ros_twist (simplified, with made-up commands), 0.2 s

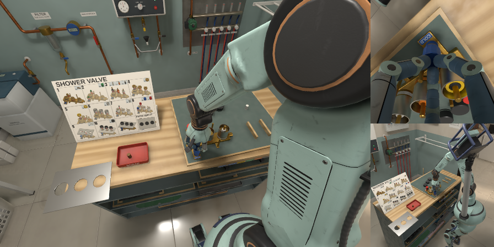R 348 40 90, -1 0 -100, 96 27 -1, 7, tips 0 -11 146, 10 5 146, -10 7 146. Base. Head -17 52. Camera 43 187 669, 59 -18 -78, -30 -96 0

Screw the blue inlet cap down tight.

twist: {linear: {x: 0.002, y: -0.002, z: 0.003}, angular: {x: -0.03, y: -0.02, z: -1.97}}
gripper: {position: 0.011}
thumb: {thumb_x: 0.000, thumb_y: 0.000, thumb_z: 0.000}
index: {index_x: 0.000, index_y: 0.000, index_z: 0.000}
middle: {middle_x: -0.005, middle_y: 0.001, middle_z: 0.005}
cmd_vel: {linear: {x: 0.000, y: 0.000}, angular: {z: 0.00}}
head: {pan: 0.00, tilt: 0.00}
